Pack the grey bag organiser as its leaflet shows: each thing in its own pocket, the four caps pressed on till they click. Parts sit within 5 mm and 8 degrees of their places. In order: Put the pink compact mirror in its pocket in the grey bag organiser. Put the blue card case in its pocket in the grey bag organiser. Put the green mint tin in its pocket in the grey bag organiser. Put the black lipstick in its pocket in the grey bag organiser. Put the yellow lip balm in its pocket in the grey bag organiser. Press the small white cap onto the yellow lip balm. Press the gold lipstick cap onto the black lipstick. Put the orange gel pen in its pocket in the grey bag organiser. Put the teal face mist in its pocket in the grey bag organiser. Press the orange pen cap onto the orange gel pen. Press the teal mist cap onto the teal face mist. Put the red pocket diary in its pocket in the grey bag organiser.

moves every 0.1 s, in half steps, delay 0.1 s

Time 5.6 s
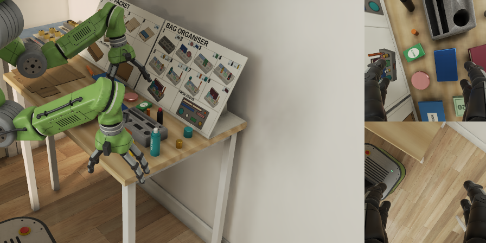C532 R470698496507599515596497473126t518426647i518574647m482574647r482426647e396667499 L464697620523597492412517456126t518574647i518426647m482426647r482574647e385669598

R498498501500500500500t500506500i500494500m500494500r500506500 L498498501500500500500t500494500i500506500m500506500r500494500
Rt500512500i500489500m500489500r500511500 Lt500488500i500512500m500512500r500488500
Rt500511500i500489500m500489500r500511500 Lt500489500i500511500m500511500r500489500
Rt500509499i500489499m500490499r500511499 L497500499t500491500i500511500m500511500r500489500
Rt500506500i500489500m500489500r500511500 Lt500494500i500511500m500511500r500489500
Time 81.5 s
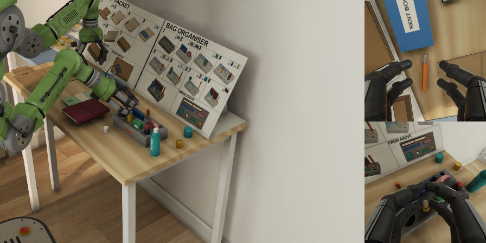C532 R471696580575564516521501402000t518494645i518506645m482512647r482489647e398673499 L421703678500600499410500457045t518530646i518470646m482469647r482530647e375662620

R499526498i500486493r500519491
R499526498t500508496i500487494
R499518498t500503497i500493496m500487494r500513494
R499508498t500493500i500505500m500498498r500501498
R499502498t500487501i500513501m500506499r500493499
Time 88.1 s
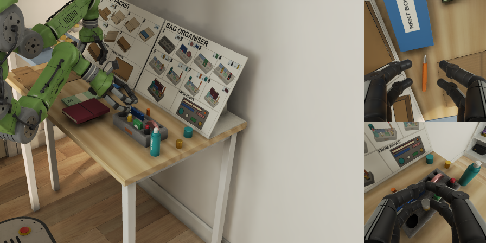C532 R470694580578563500500500400000t518495646i518507646m482514647r482487646e401672507 L421703678500600499410500457045t518530646i518470646m482469647r482530647e375662620

hold
hold
hold
R501502497499500498500
R500508496
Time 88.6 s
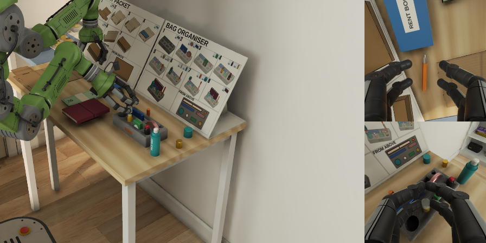C532 R471695580578562497495500400000t518495646i518507646m482514647r482487646e401671509 L421703678500600499410500457045t518530646i518470646m482469647r482530647e375662620

R498514496
R498520496
R499518498
R499512498
R499506498
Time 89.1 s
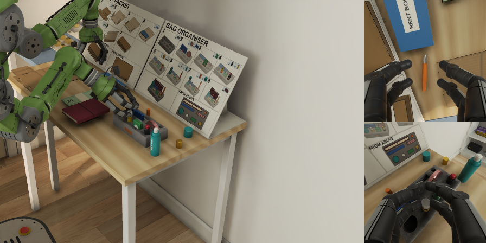C532 R471699580578562496495500400000t518495646i518507646m482514647r482487646e401672509 L421703678500600499410500457045t518530646i518470646m482469647r482530647e375662620

hold
hold
hold
Rt500512494i500483491m500480491r500519491
R499500498t500520488i500472482m500469483r500531483
R499502498t500524485i500466477m500463478r500536478
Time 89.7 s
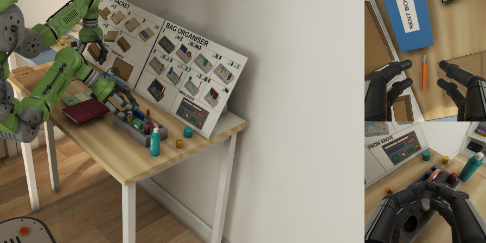C532 R471699580578562496495500400000t518496646i518506646m482513646r482487646e401673509 L421703678500600499410500457045t518530646i518470646m482469647r482530647e375662620

R499502498m500464478r500536478
R499506498t500523485i500467477
R499510498
R499514498m500464478
R499518498500500500500
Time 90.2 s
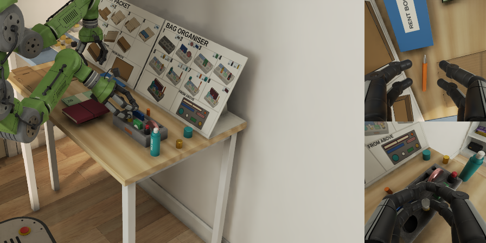C532 R471700580579562496495500400000t518496645i518506645m482513646r482488646e401673509 L421703678500600499410500457045t518530646i518470646m482469647r482530647e375662620

hold
R500514496
R500506496
R500498496
R500490496
